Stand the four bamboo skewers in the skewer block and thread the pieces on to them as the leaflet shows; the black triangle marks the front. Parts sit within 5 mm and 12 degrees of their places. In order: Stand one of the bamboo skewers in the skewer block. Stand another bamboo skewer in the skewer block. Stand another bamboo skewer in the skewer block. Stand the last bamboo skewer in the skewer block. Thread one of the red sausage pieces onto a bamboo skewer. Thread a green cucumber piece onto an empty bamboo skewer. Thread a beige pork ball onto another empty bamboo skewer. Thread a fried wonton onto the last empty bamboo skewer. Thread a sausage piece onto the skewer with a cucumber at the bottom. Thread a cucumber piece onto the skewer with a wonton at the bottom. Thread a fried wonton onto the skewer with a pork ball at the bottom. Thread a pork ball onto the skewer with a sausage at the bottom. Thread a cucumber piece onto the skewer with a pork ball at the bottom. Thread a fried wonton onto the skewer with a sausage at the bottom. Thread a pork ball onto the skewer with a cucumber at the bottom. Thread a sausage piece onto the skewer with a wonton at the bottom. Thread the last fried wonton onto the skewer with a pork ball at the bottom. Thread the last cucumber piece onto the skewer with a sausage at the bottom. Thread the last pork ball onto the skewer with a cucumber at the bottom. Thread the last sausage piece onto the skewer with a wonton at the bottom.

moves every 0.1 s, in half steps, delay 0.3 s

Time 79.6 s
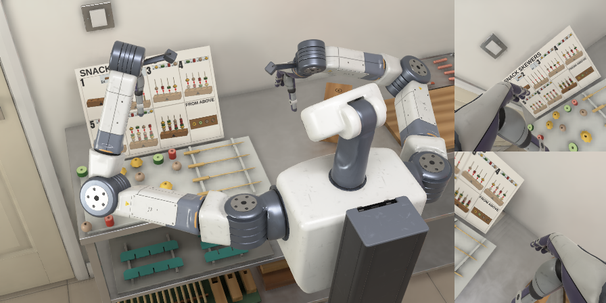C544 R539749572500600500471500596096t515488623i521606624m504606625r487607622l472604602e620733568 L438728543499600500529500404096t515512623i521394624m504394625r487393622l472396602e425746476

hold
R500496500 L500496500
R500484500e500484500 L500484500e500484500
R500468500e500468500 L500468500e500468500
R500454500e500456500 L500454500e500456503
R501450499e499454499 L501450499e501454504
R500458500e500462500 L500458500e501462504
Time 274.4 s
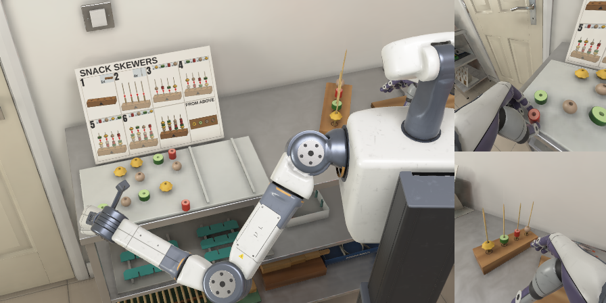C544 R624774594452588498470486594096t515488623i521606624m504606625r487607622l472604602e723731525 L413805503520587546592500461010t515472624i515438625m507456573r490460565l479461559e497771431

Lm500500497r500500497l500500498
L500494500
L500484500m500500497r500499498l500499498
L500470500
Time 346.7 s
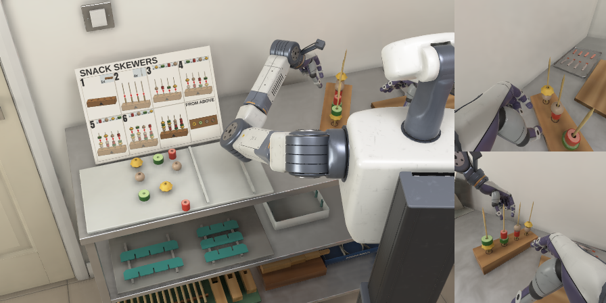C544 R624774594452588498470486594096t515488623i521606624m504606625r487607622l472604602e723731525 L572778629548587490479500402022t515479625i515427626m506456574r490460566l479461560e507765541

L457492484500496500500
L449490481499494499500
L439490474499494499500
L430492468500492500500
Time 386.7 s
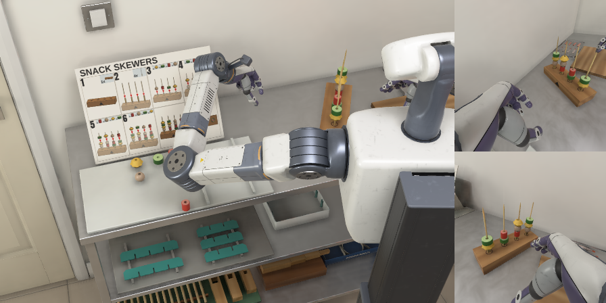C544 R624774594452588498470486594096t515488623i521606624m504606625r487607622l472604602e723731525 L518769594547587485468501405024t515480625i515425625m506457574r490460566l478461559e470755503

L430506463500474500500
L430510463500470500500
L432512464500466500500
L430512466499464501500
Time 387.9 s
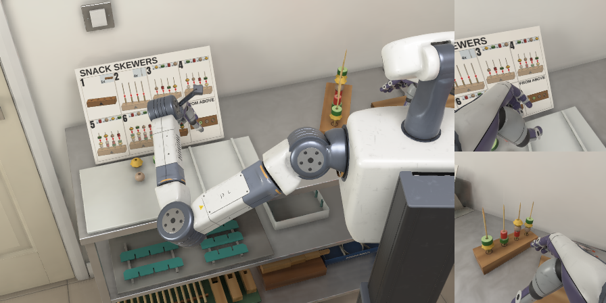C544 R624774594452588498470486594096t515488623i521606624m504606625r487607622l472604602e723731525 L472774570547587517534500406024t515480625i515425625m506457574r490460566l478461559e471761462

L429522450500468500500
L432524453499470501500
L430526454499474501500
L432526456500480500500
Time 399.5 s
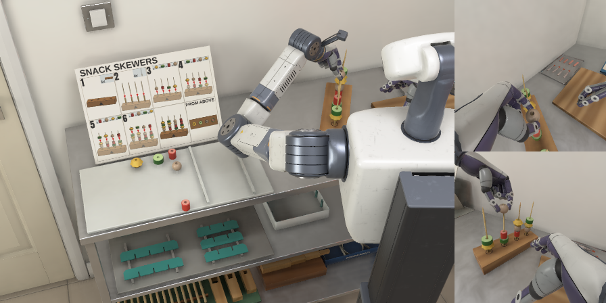C544 R624774594452588498470486594096t515488623i521606624m504606625r487607622l472604602e723731525 L584760613549587490479500402010t515470625i515434625m507456566r490459559l479460553e505762542

L501528499
L501534499
L503538500
L503540500
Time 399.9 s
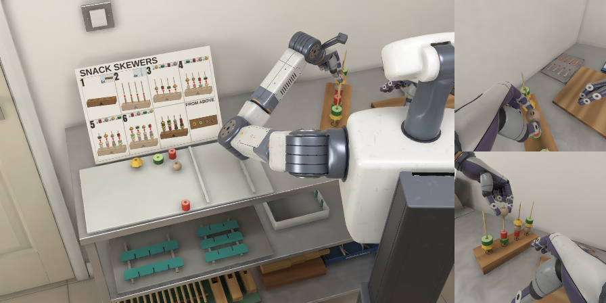C544 R624774594452588498470486594096t515488623i521606624m504606625r487607622l472604602e723731525 L584764613549587490479500402010t515470625i515434625m507456566r490459559l479460553e505763541

L503538500
L500534500
L500530500
L500524500
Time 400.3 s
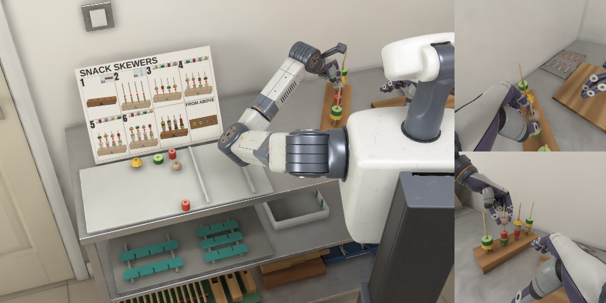C544 R624774594452588498470486594096t515488623i521606624m504606625r487607622l472604602e723731525 L585772612549587490479500402010t515470625i515434625m507456566r490459559l479460553e505766538

L501518499
hold
hold
hold
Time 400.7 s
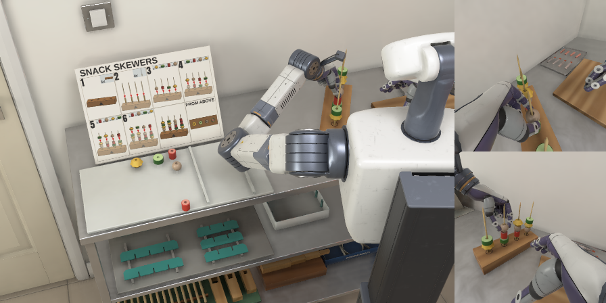C544 R624774594452588498470486594096t515488623i521606624m504606625r487607622l472604602e723731525 L585778612549587490479500402010t515470625i515434625m507456566r490459559l479460553e505769536

Lt500496499i501503499
Lt500499500i500501500
Lt500502500i500498500
Lt500505500i500496500
Lt500509500i500493500m500500502r500500502l500500502
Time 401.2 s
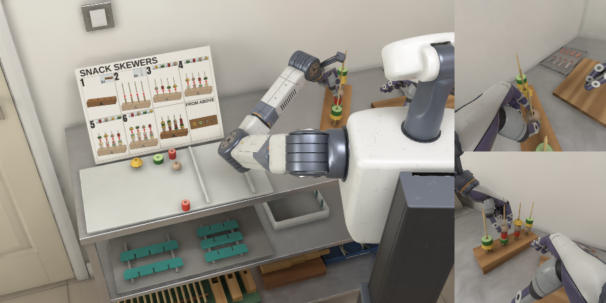C544 R624774594452588498470486594096t515488623i521606624m504606625r487607622l472604602e723731525 L585778612549587490479500402011t515470625i515434625m507456566r490459559l479460553e505769536

Ll500501504
Lt500504500i500498500m500500505
Lm500501505r500500502l500501504
L496500501m500501505l500500502
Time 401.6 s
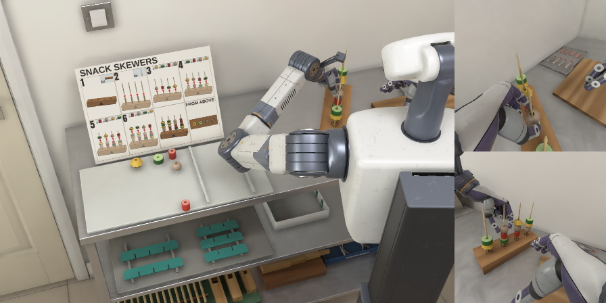C544 R624774594452588498470486594096t515488623i521606624m504606625r487607622l472604602e723731525 L585778612549587490479500402020t515477625i515428625m507456567r490459560l479460554e505769536

L490500504r500500502
L480498509r500500502l501500501
L470496510
L462494508r500500502
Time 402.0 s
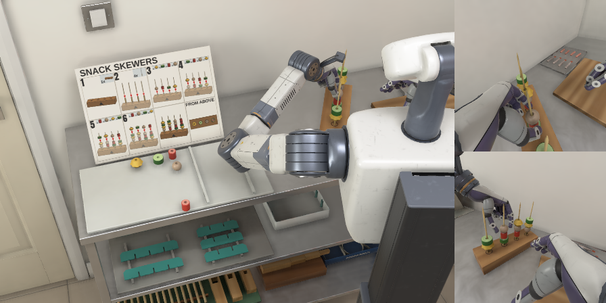C544 R624774594452588498470486594096t515488623i521606624m504606625r487607622l472604602e723731525 L584778613549587490479500402022t515479625i515427625m507457573r490459562l478461559e505769536

L456490505
L459488499
L462486496r500501501
L470484496
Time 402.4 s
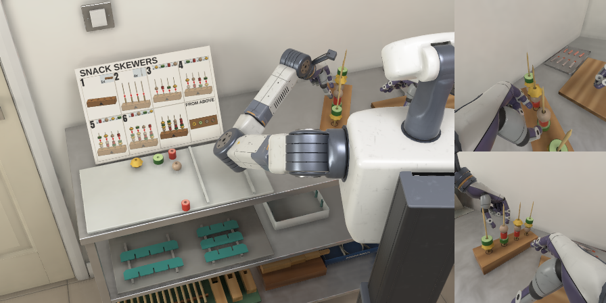C544 R624774594452588498470486594096t515488623i521606624m504606625r487607622l472604602e723731525 L578777614549587490479500402022t515479625i515427625m507457574r490459565l479461559e502768535

L479486496
L489492497
L494498500
hold
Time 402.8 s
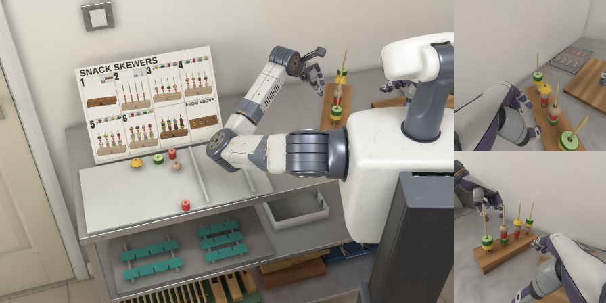C544 R624774594452588498470486594096t515488623i521606624m504606625r487607622l472604602e723731525 L570774614549587490479500402022t515479625i515427625m507457574r490460566l479461559e497766533

hold
hold
L494498497
L486498495
L476498490
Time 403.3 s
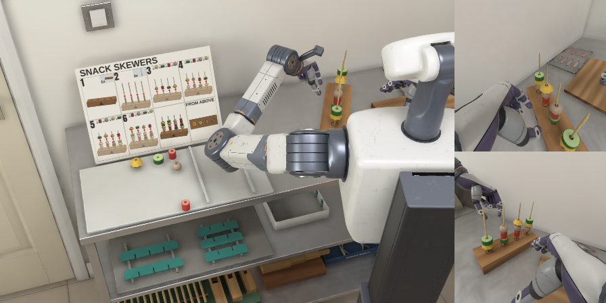C544 R624774594452588498470486594096t515488623i521606624m504606625r487607622l472604602e723731525 L569773614549587490479500402022t515479625i515427625m507457574r490460566l479461559e496766532

L466498486500498500500
L456498482
L447496479500496500500
L437498475500494500500
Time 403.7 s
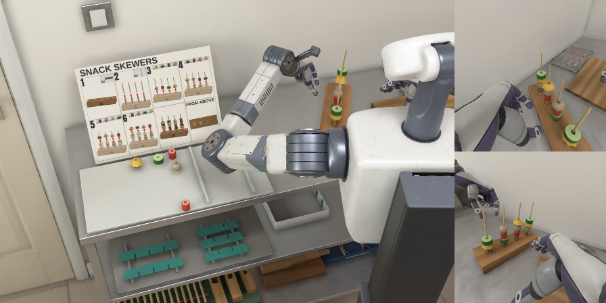C544 R624774594452588498470486594096t515488623i521606624m504606625r487607622l472604602e723731525 L564773612549587490480500402022t515479625i515427625m507457574r490460566l479461559e492765529

L429498473500494500500
L422498468500494500500
L415496467500492500500
L413498466500490500500
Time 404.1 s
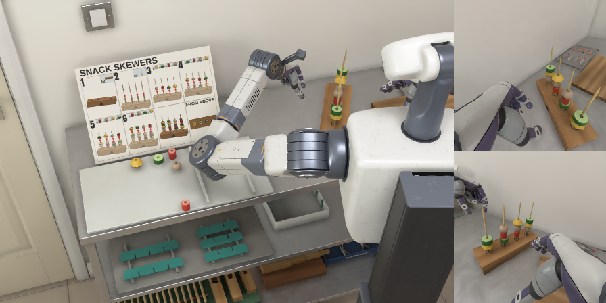C544 R624774594452588498470486594096t515488623i521606624m504606625r487607622l472604602e723731525 L553772607549587492483501401022t515479625i515427625m507457574r490460566l479461559e486764523

L415498464499488499500
L416498463499488499500
L417498461500488500500
L419500460500488500500
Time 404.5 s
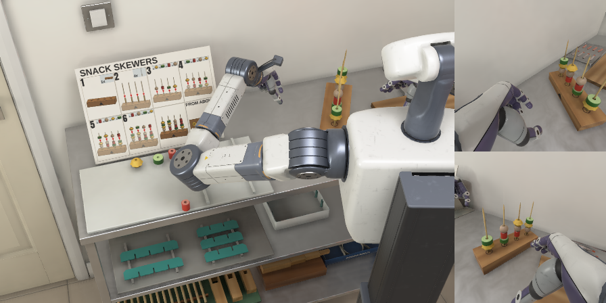C544 R624774594452588498470486594096t515488623i521606624m504606625r487607622l472604602e723731525 L535772600549587496490501401022t515479625i515427625m507457574r490460566l479461559e474760510

L420500461500488500500
L425498463499488501500
L432498461499488501500
L437500456499486499500
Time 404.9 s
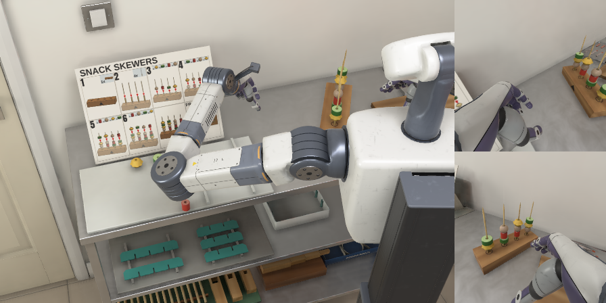C544 R624774594452588498470486594096t515488623i521606624m504606625r487607622l472604602e723731525 L517772592550587500499501400022t515479625i515427625m507457574r490460566l479461559e465750493

L439504448499486499500
L438508440499486501500
L443510433499486501500
L447514426500484500500
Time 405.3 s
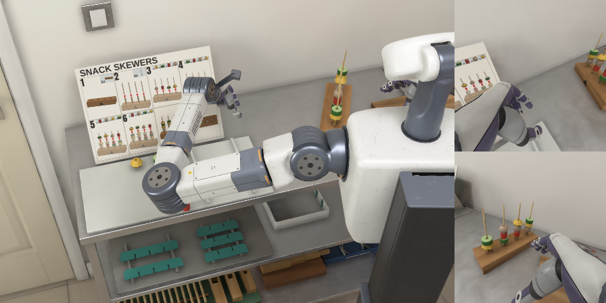C544 R624774594452588498470486594096t515488623i521606624m504606625r487607622l472604602e723731525 L502771583550586505510500400022t515479625i515427625m507457574r490460566l479461559e461745478

L449516420500484500500
L454518416497484500500
L459520416497486500500
L459520416499486501500
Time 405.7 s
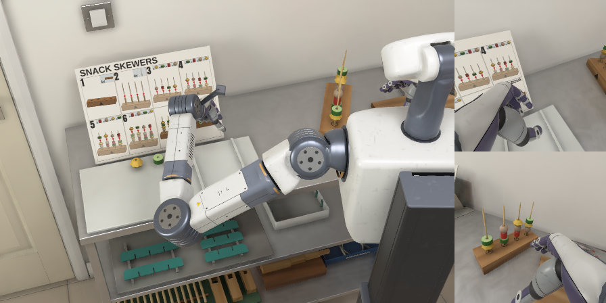C544 R624774594452588498470486594096t515488623i521606624m504606625r487607622l472604602e723731525 L490773568549587511521501402022t515479625i515427625m507457574r490460566l479461559e469758462

L461518414500488500500
L461522414499488499500e554512433
L461526417499490499500
L457526421500492500500
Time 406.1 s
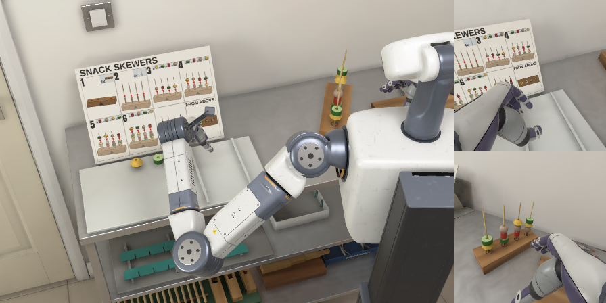C544 R624774594452588498470486594096t515488623i521606624m504606625r487607622l472604602e723731525 L479777548547587517533501406022t515479625i515427625m507457574r490460566l479461559e483767442

L455526426500492500500
L458530431497494500500
L462536438497496500500
L465540450
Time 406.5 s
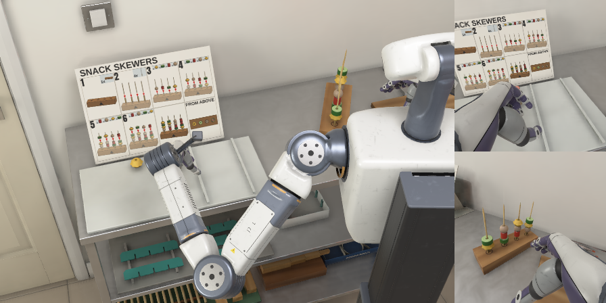C544 R624774594452588498470486594096t515488623i521606624m504606625r487607622l472604602e723731525 L470783530546587521540501408022t515479625i515427625m507457574r490460566l479461559e495769430

L471542461500498500500
L483538475
L491534483
L496524493
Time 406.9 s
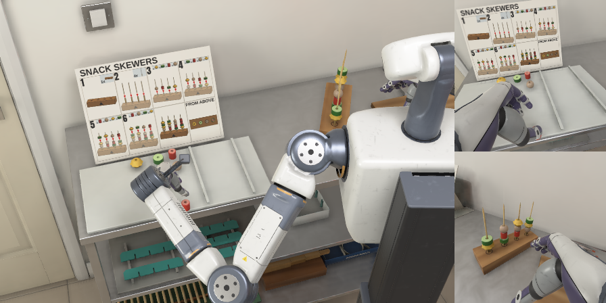C544 R624774593452588498470486594096t515488623i521606624m504606625r487607622l472604602e723731525 L463790520545587521541500409022t515479625i515427625m507457574r490460566l479461559e500769426

L497518497
L499510499
hold
hold
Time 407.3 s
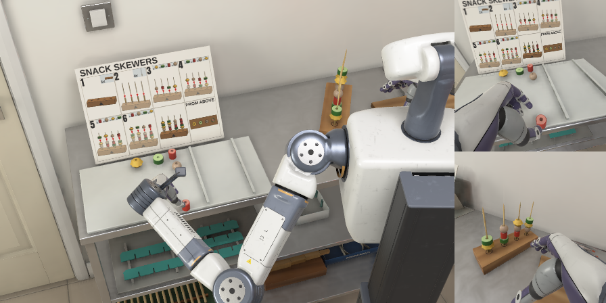C544 R624774594452588498470486594096t515488623i521606624m504606625r487607622l472604602e723731525 L461796517545587521542500409022t515479625i515427625m507457574r490460566l479461559e503771425

L503502500
L504506501
L506512503
L507516501
L509518503
